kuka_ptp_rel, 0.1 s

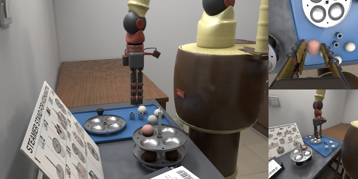R joints -5 8 45 110 -3 16 23, 427 33 147, 0 -1 -100, -26 -97 1, 39. Torso joints 362. Camera 799 912 490, -37 -88 -31, -92 39 -2

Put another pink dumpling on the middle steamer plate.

PTP_REL {A1 -3.06, A2 -0.61, A3 -0.25, A4 0.39, A5 1.25, A6 0.32, A7 1.10}
GRIP(34.0)
